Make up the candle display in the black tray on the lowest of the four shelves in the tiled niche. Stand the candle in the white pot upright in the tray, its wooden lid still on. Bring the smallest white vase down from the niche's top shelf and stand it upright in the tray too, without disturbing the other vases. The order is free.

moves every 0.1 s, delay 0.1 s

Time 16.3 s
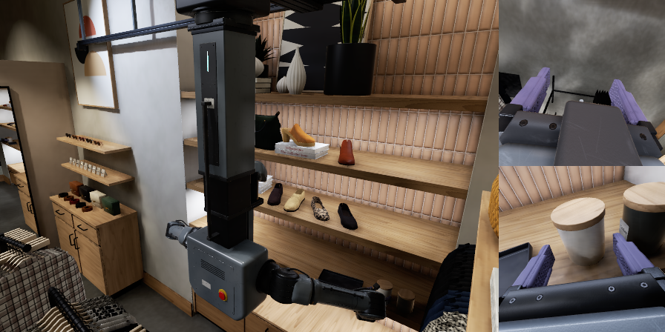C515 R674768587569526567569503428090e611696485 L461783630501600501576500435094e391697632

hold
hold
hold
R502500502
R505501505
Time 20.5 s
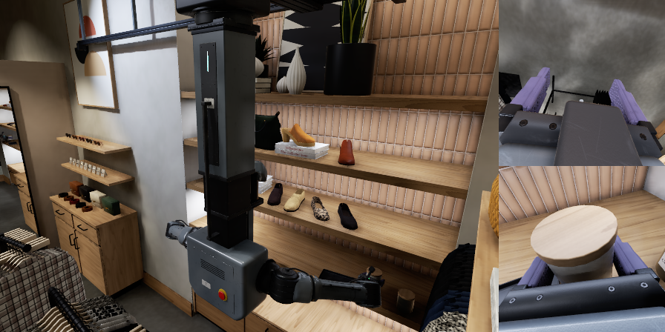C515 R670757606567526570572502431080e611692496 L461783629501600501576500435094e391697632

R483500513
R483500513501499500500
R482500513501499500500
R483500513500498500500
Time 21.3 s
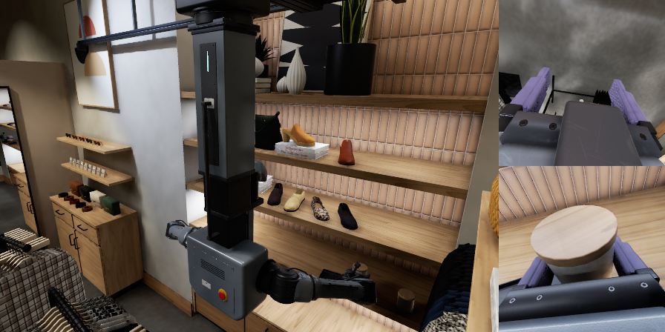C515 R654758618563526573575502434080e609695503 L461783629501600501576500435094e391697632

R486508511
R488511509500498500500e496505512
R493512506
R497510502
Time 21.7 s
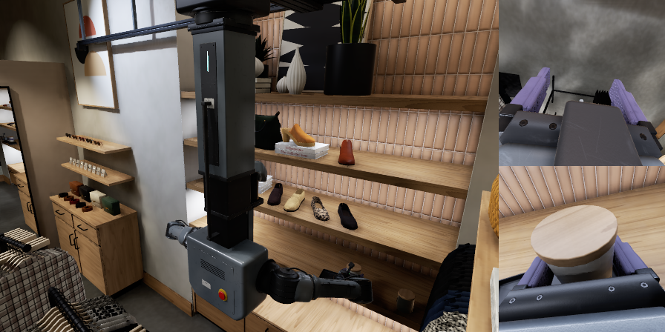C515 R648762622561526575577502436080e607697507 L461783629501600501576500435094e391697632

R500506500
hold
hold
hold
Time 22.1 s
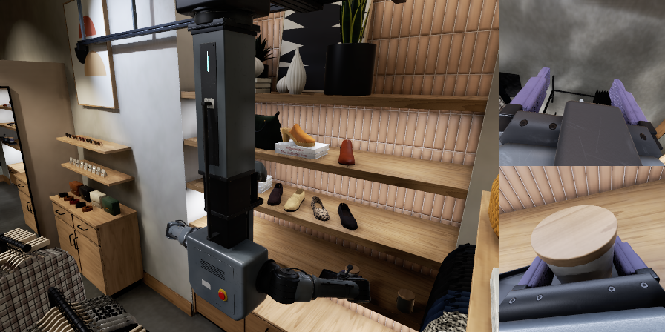C515 R648765623561526575577502436080e606698508 L461783629501600501576500435094e391697632

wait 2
R501501500
R502503499
R502504499
R501504499
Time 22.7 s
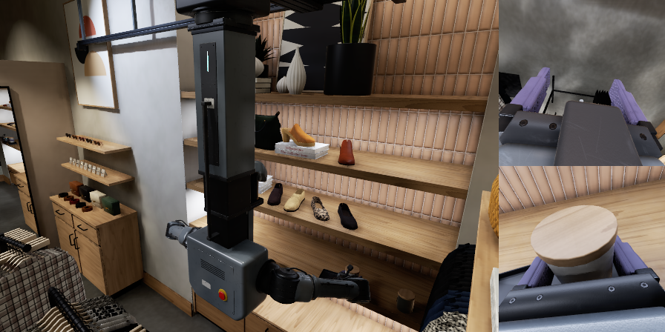C515 R649766622561526575577502436080e606699508 L461783629501600501576500435094e391697632

R501505500
R500505500
R500505500
R500503500
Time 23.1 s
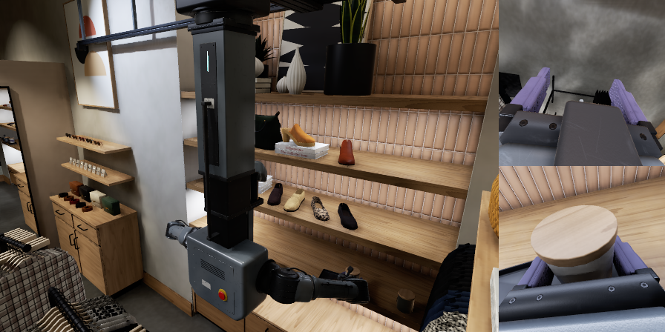C515 R649768622561526575577502436080e605701509 L461783629501600501576500435094e391697632

R499502500
R499501500
R500501500
R501501500
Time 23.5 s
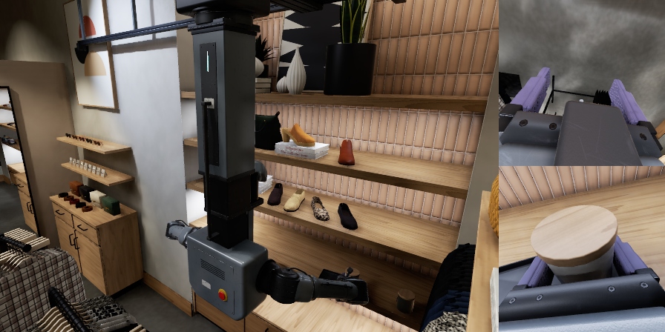C515 R648769622561526575577502436080e605701509 L461783629501600501576500435094e391697632

R501501500
R500501500
R499502500
R500499500
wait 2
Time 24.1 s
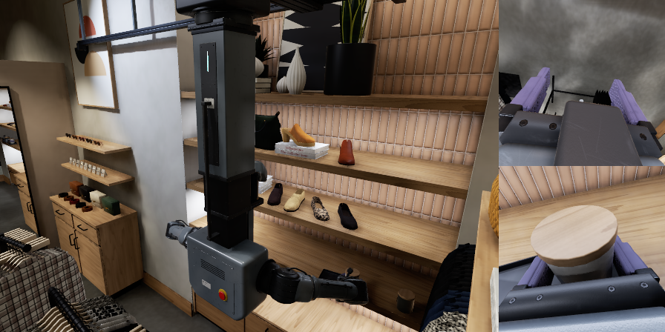C515 R649770622561526575577502436080e605702509 L461783629501600501576500435094e391697632

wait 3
R500500500500500500514
R499500501
hold
hold
R500500500
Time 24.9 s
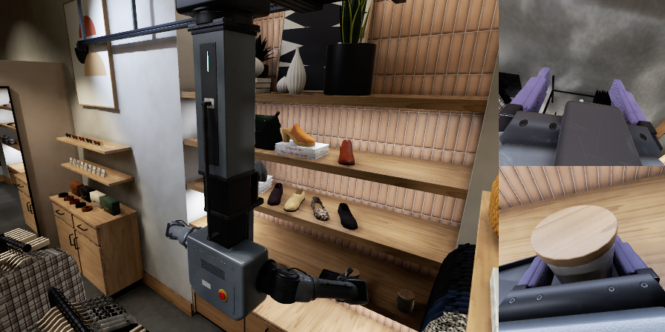C515 R648770622561526575577502436082e605702509 L461783629501600501576500435094e391697632

hold
hold
R497499496
R493497492
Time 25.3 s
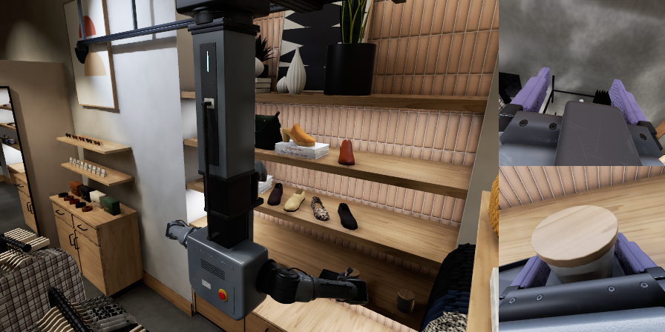C515 R648770622561526575577502436094e605701509 L461783629501600501576500435094e391697632

R489495486
R485493481
R483491478
R482490478
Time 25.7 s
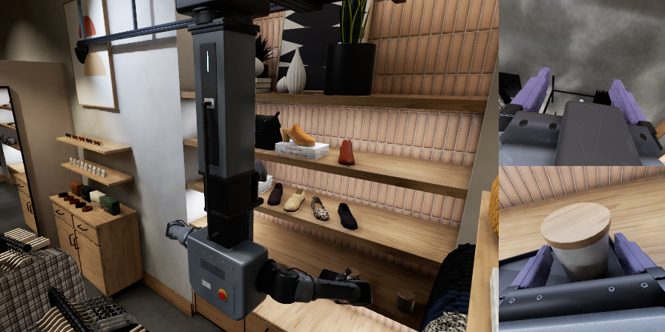C515 R643767615561526575577502436094e608698501 L461783629501600501576500435094e391697632

R482490478
R482488479
R483488479
R483488478
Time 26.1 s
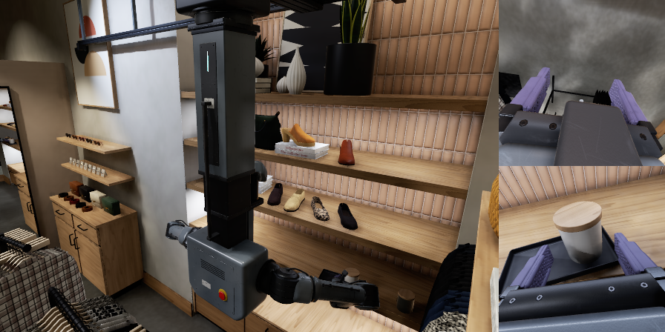C515 R634762606561527575577502436094e611695492 L461783629501600501576500435094e391697632

R482487479e502498480
R482486480e501501480
R482485481e502497485
R483484481
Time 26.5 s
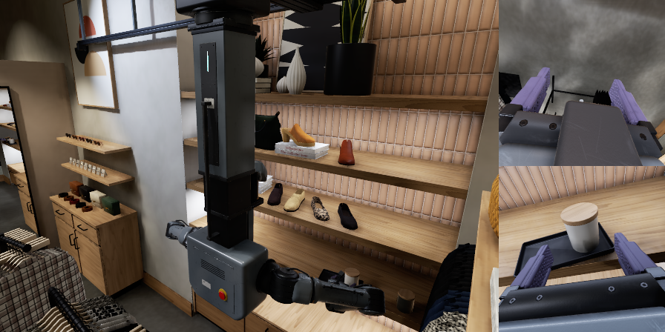C515 R626756596561527575577502436094e611693484 L461783629501600501576500435094e391697632

R487485485
R492489489
R495494494e499503492
R499497497
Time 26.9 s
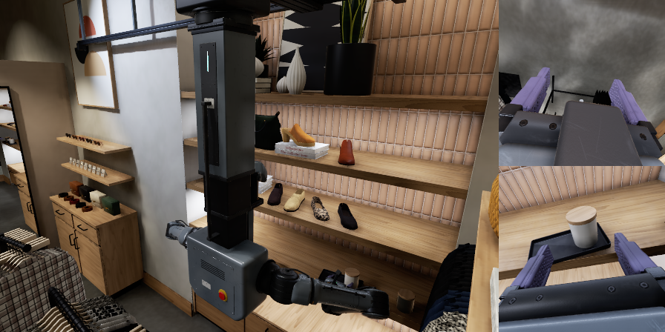C515 R621750590561527575577502436094e612692479 L461783629501600501576500435094e391697632

hold
hold
hold
R500499500 L500498500
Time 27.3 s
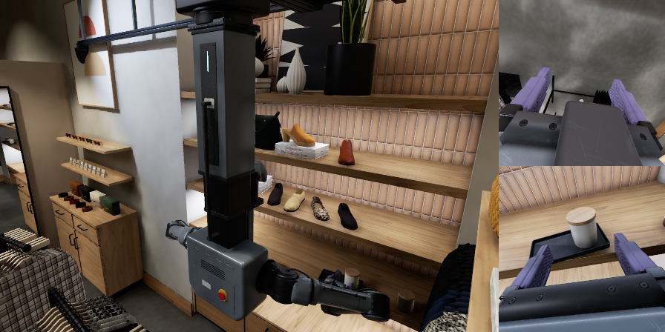C515 R621750590561526575577502436094e612692478 L461783629501600501576500435094e391697632

R500495500e500496502 L500495500e500494500
R500490500e500491502 L500490500e500489500
R500486501e500486502 L500486501e500485500
R500483500500500500500e500483501 L500482500e500483500
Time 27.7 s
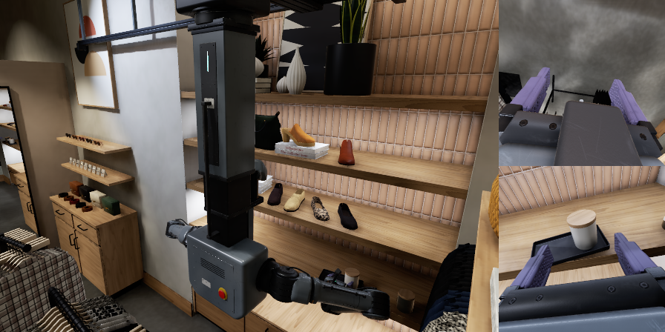C515 R621747590561526575577502436094e612688478 L461780629501600501576500435094e391693632

R500478500e500480500 L500478500e500480500
R500475500e500478498 L500475500e500478500
R500476500e500478499 L500476500e500477500
R500478500e500478500 L500478500e500478500
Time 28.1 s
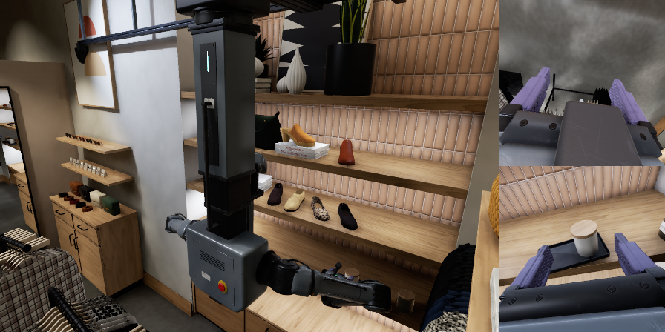C515 R621737590561526575577502436094e612678478 L461769630501600501576500435094e391683632

R500478500e500478500 L500478500e500479500
R500478500e500478500 L500478500e500479500
R501478500e500479500 L500479500e500478500
R500478500e500479500 L500479500e500478500
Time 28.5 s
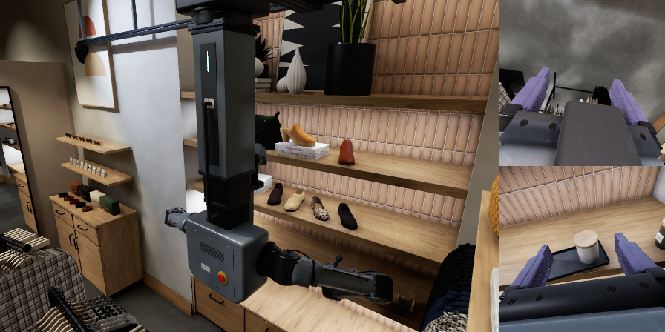C515 R621727590561526575577502436094e612669478 L461760629501600501576500435094e391674632

R500478500e500478501 L500478500e500478500
R500478500e500478501 L500478500e500478500
R500478500e500478501 L500478500e500478500
R500478500e500478500 L500478500e500478500
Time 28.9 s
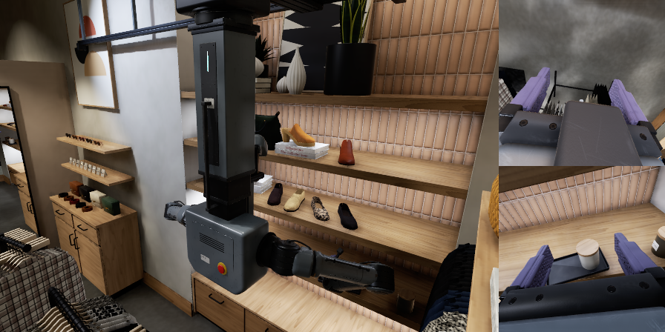C515 R621717590561526575577502436094e612659478 L461750630501600501576500435094e391664632

R500478500e500478500 L500478500e500478500
R500478500e500479500 L500479500e500478500
R500479500e500479501 L500479500e500479500
R500480500e500479501 L500479500e500479500
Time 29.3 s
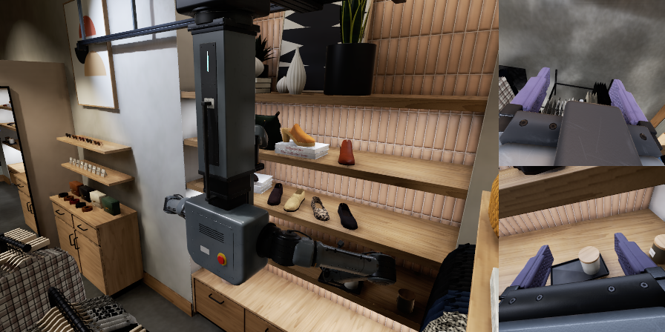C515 R621707590561526575577502436094e612649478 L461740630501600501576500435094e391654632

R501479500e500479500 L500479500e500479500
R500478500e500479500 L500478500e500478500
R500478500e500479501 L500479500e500478500
R500478500e500478500 L500478500e500478500
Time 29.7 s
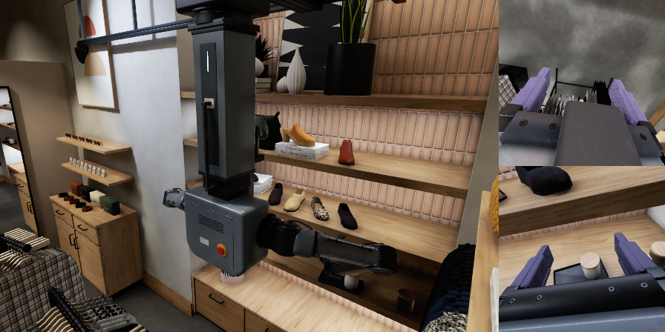C515 R621698590561526575577502436094e612640478 L461731629501600501576500435094e391645632

R500478500e500478500 L500478499e500478500
R500479500e500479501 L500479500e500478500
R500482500e500480503 L500482500e500480500
R500486500e500483503 L500486500e501483500
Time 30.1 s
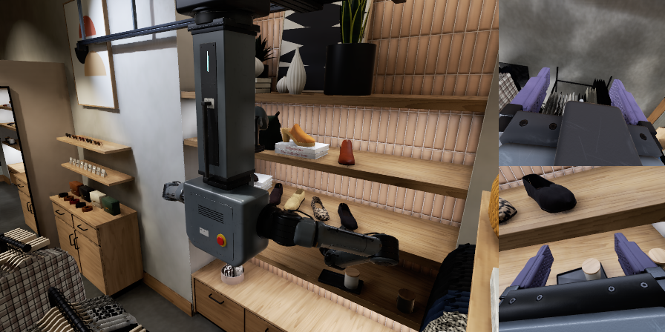C515 R621688590561526575577502436094e612630478 L461721630501600501576500435094e391635632

R500491500e500489502 L500491500e500488500
R500496500 L500495500
hold
hold
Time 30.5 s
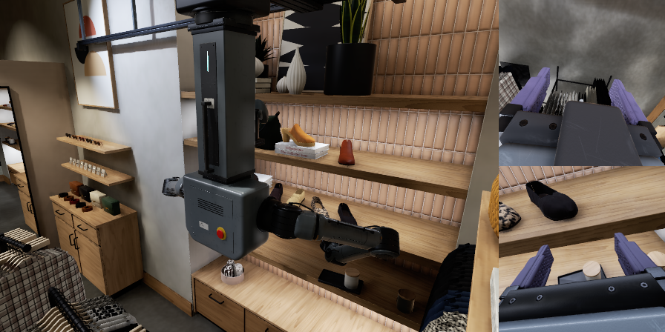C515 R621685590561526575577502436094e612627478 L461718629501600501576500435094e391632632

hold
hold
hold
B500505500
B500512500
